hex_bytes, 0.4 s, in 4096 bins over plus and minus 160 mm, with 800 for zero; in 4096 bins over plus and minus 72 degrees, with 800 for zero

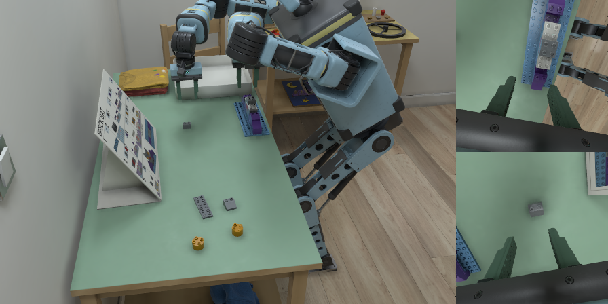R -159 767 1467, 0 100 0, -99 0 -14, 49. L 62 715 1456, -1 100 0, 100 1 9, 48. Base. Camera 893, -1 57 82, 100 1 0

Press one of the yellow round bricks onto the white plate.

8008008008008008008E72DD68B9967FE8028588F3800800800
